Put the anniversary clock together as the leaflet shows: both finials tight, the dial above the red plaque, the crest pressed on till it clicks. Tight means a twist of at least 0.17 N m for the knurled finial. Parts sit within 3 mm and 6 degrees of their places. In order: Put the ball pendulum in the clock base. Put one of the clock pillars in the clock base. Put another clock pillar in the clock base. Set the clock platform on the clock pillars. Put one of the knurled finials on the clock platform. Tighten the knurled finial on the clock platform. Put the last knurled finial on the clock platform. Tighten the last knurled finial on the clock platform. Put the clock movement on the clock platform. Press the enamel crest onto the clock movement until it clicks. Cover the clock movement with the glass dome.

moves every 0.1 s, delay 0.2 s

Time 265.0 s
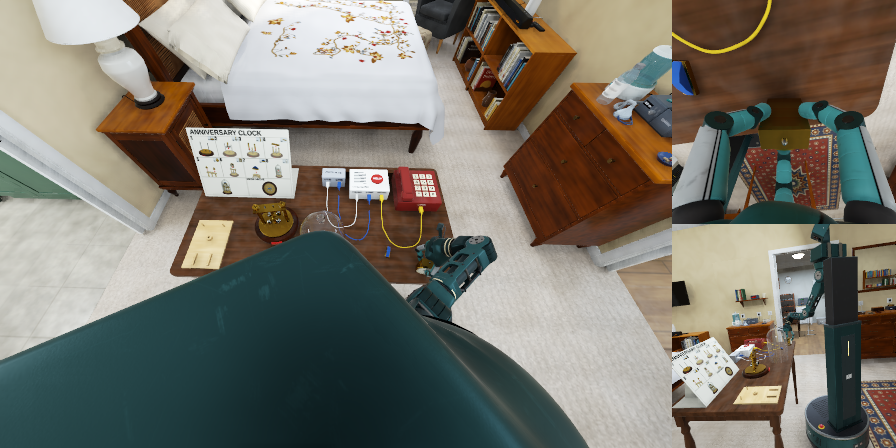C560 R581697323500600500574500433041t500475654i524514653m470517653e543629270 E564560

Rt500505497i496498497m519489494
R500499500i494498497m516490494
Ri494498498m515491495
Ri494499497m514491495
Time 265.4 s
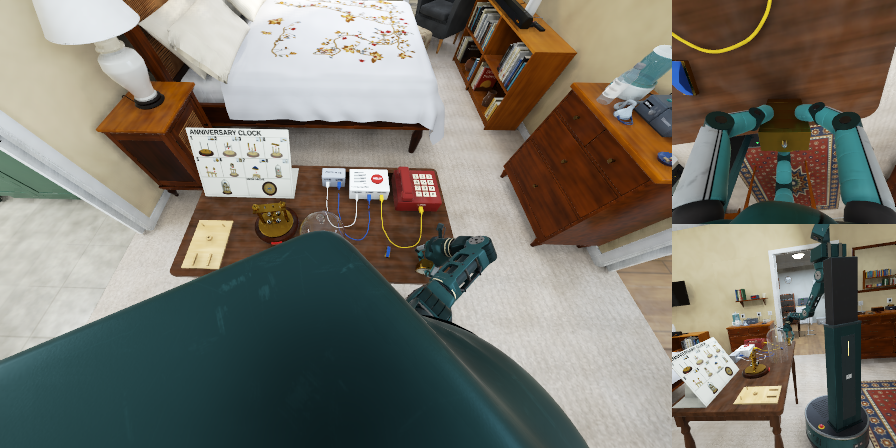C560 R580697323500600500574500433037t500477652i521512652m471516653e543629270 E564560

Ri494499498
Ri494500497m515491494
Ri494500498m515491494
Ri494500498m515490494
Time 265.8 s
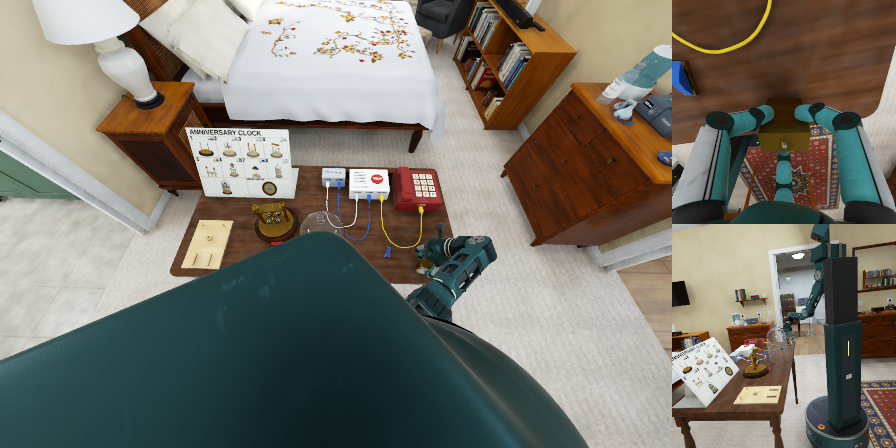C560 R580697323500600500574500433037t500477651i521512651m471517653e543629270 E564560

Ri494501498
R500498500t499504498i494501498
Rt499504498i494501498
Rt499504498i494501498m515490494
Ri494502498m515490494
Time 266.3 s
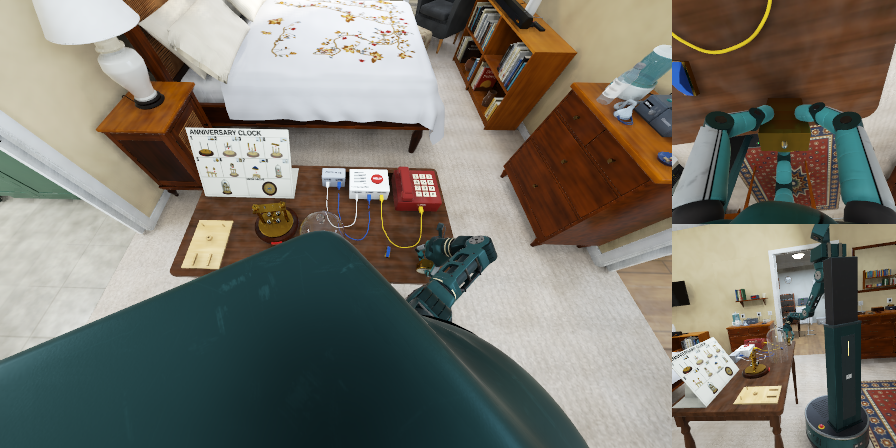C560 R580697323500600500574500433037t500477651i521512651m471517653e543629270 E564560

Rt499504499i494502499m515490494
R498492500t499504499i494502499m515490494
R496481501t499504499i494503499m516490494
R488472508500499500500t499504498i494503498m516490494
R475468517500498500500t499504498i493502498m516489494
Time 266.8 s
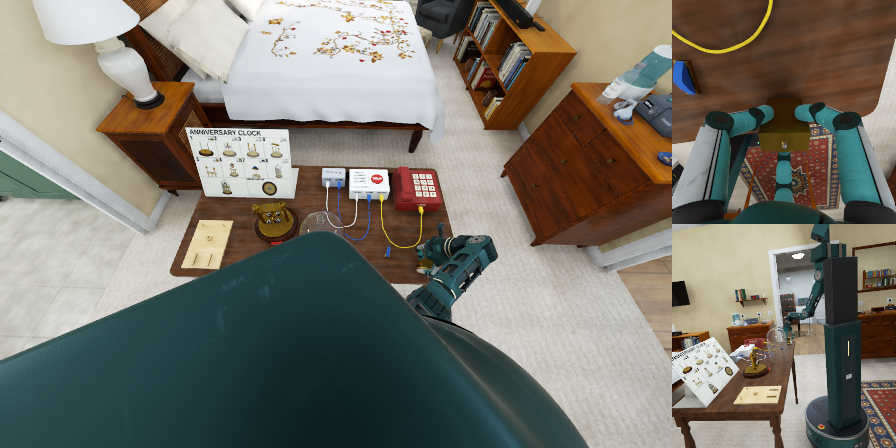C560 R580695323500600500574500433037t500477652i521512651m471517653e543630270 E564560

R462472525500496500500t499506498i491502498m517488493
R456479529500496500500t499507497i490501497m519488492
R454484531500496500500t499507497i489501496m519488492
R453484531500496500500t499507497i489501496m518488492
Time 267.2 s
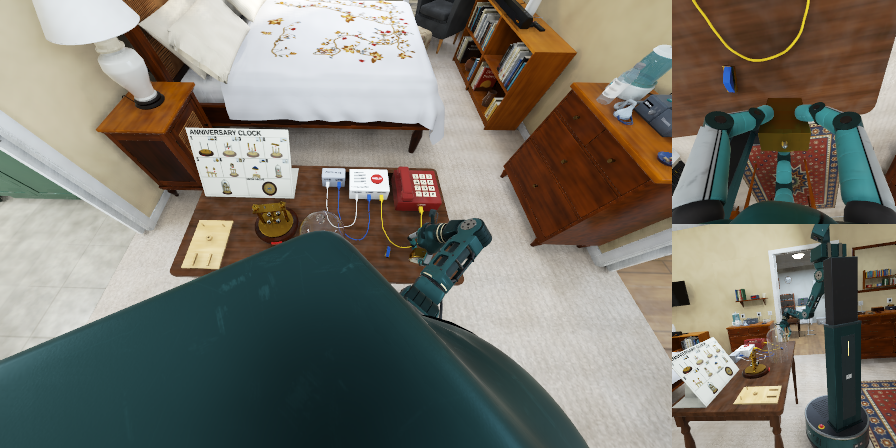C560 R569684331500600500577500436036t500477651i521512651m471516653e538631271 E564560

R453483531500496500500t499506497i490502497m518488492
R453483530500496501500t499506497i490502497m518488492
R453483529500496501500t499506497i490503497m518488492
R453483528500495500500t499506498i490503497m518488492
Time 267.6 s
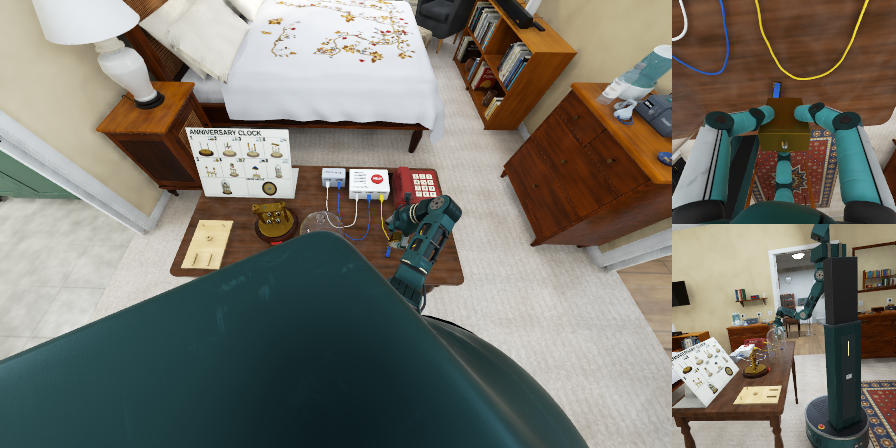C560 R550677344501600500580499440036t500478651i520512651m471516653e530632277 E564560

R452484528500495500500t499506498i490503497m518487492
R451486530501496501500t499506498i490503497m518487492
R452486531501496501500t499506498i490503497m518487492
R453482531500496500500t499506498i490503498m518487492
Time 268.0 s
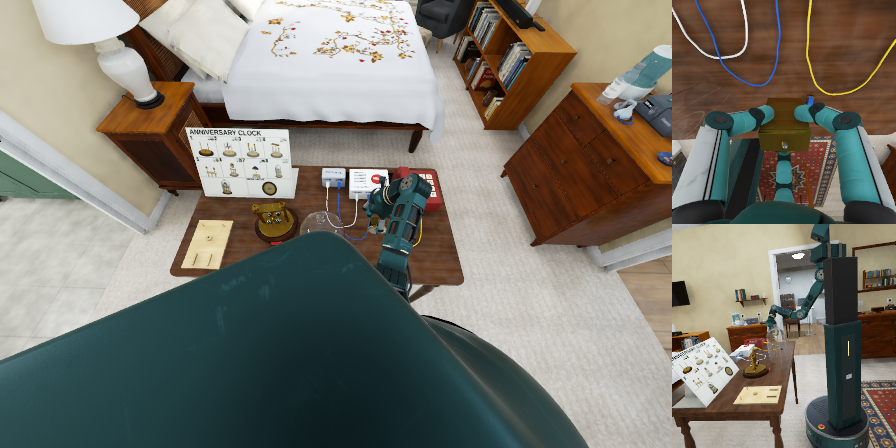C560 R530671355501600500584499445036t500477651i520512651m472516653e524629284 E564560

R454480530500496500500t499506498i490503498m518487492
R454479530501496500500t499506498i490503498m518487492
R454481528501496500500t499506498i490503497m518487492
R453482525500495500500t499506498i490503497m518487492
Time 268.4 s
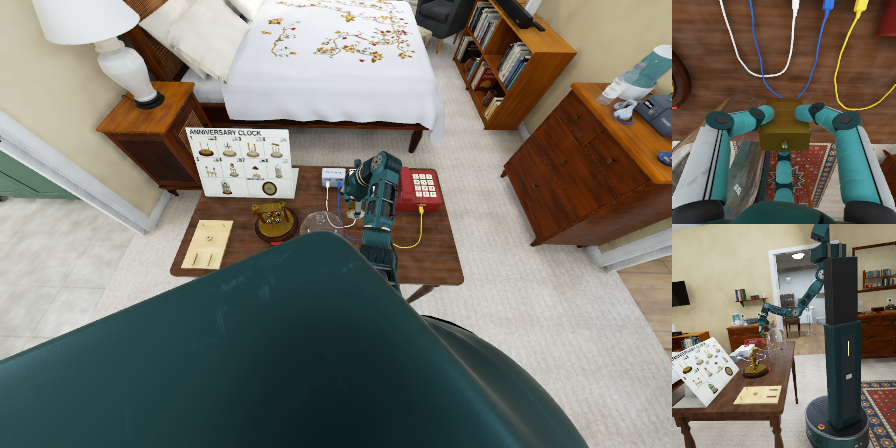C560 R511665368500600500587499450036t500477651i520512651m472516653e516623295 E564560

R451483521500495501500t499506497i490503497m518487492
R448482517500496501500t499506497i490503497m518487492
R447482513501497500500t499506497i490503497m518487492
R447482509501497500500t499506498i490503498m518487492
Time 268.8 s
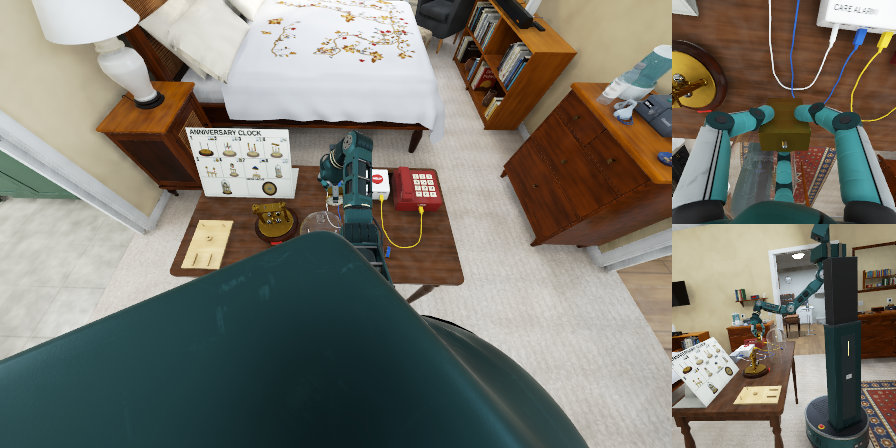C560 R491658378500600500590500456036t500478651i520512651m472516653e508614305 E564560

R447484505t499506498i490503498m518487492
R445486500t499506498i490503498m518487492
R443487495500499500500t499506498i490503497m518487492
R443486491t499506498i490503497m518486492
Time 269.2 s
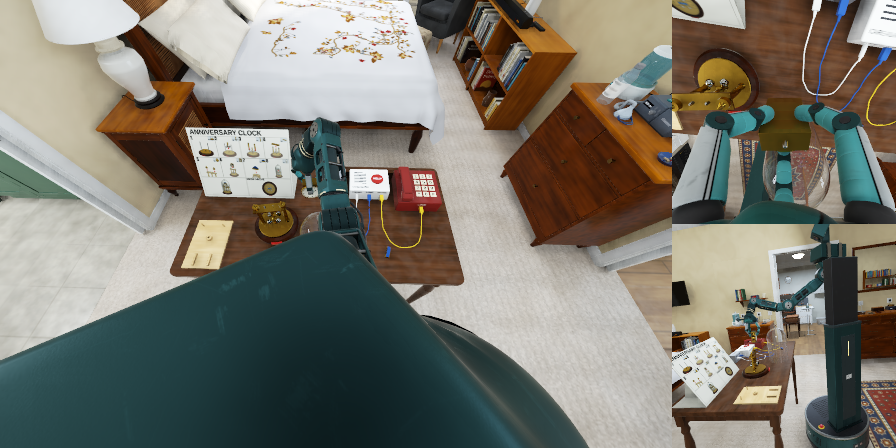C560 R469652382500600500591500459036t500478651i520512651m472516653e497606310 E564560

R444484491t499506498i490503497m518486492
R445484490500499501500t499506497i490503497m518486491
R450490491t499506497i490503497m518486491
R459501491500498500500t499506497i490503497m518486491
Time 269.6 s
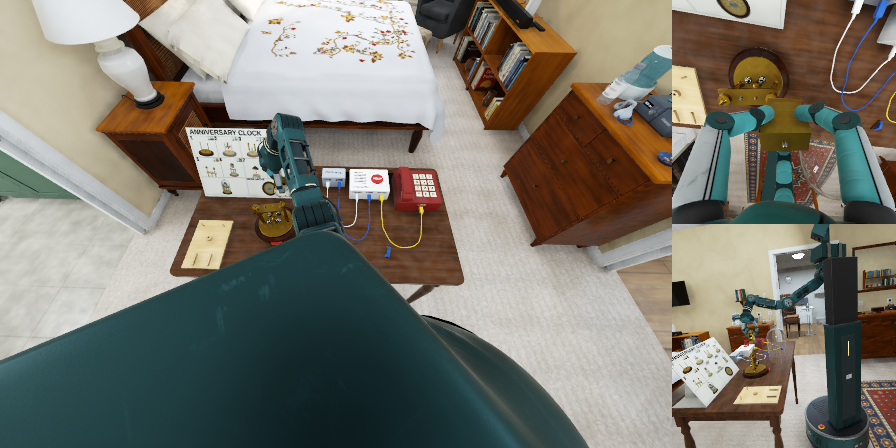C560 R446646379501600500592499460036t500478651i520512651m472516653e484601310 E564560

R473510492500498500500t499506498i490503497m518486492
R486512496t499506498i490503497m518486492
R497511499t499506497i491503497m518486491
R501506501t499506497i491503497m518486491
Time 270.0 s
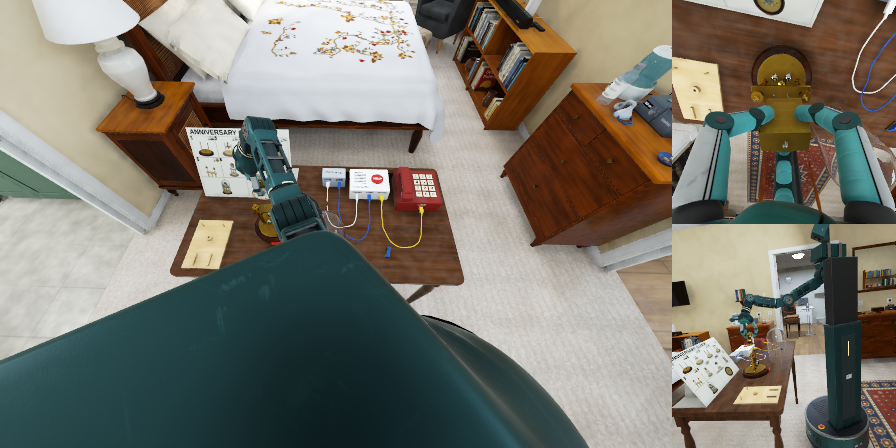C560 R431648375501600500593499462036t500478651i520512651m472516652e475596309 E564560

R502502500t499506497i491503497m518486491
Rt499506498i490503498m518486492
Rt499506498i490503498m518486492
R500499500t499506498i490503498m518486492
